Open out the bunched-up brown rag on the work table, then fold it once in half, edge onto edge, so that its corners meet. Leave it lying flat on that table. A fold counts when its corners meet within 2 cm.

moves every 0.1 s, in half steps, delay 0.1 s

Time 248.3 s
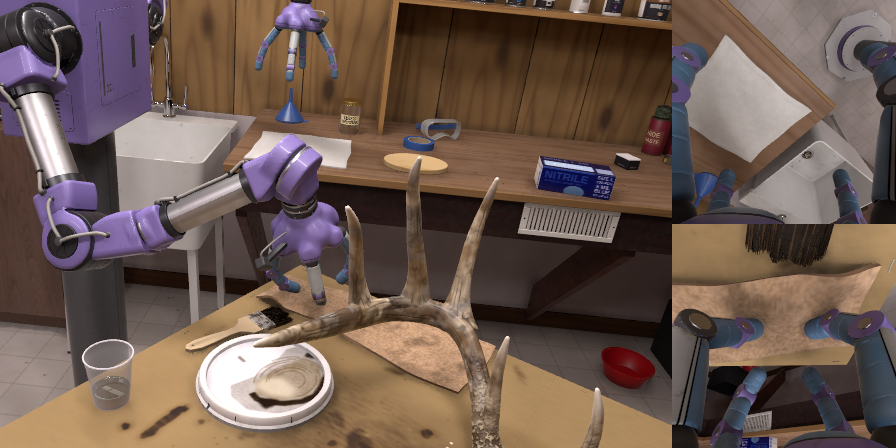C524 R506637492523593529485474595069t500457678i543500678m500545679r455500679 L479571678500600500491500400195t500610679i610500679m500390679r390500679

R517506525503514499500t500497501i503500502
R519506526503514499500
R517506525501514498500i504500502
R518508524501514498500
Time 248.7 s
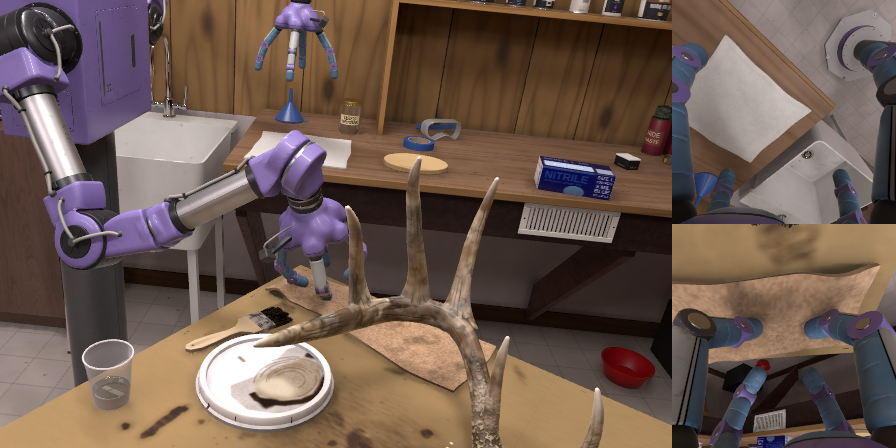C524 R510637497526593526494474596070t500455678i543500679m500545679r455500679 L479571678500600500491500400195t500610679i610500679m500390679r390500679

R518508524503516499500
R520508525502516501500t500498501
R520508525503514499500i505501501
R519508522501514498500
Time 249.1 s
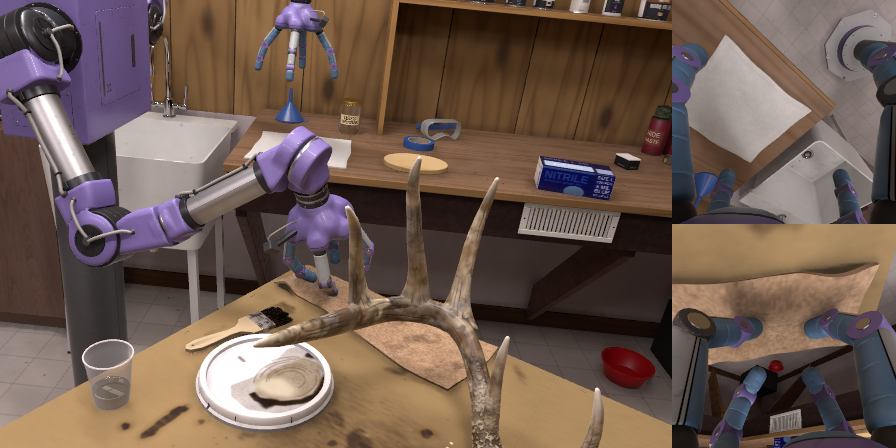C524 R514637501528593524505474597070t500455679i543500679m500545679r455500679 L479571678500600500491500400195t500610679i610500679m500390679r390500679

R517508518501512498500
R513508513503508499500i505501502
R506508506
hold
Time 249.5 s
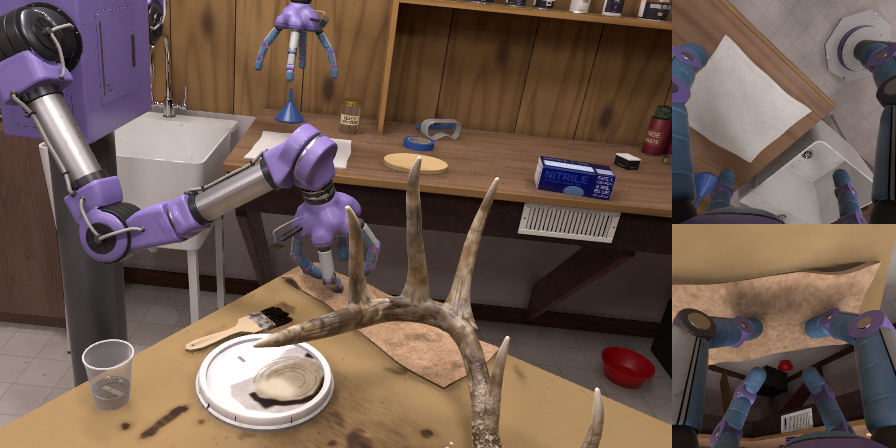C524 R516637504529593522510474596069t500456679i545500679m500545679r455500679 L479571678500600500491500400195t500610679i610500679m500390679r390500679

hold
R499492502t500491501i511501501m500506500r494500500
R496478500t500482501i520501501m500512500r487500500
R479476496501496498500t500481500i521501500
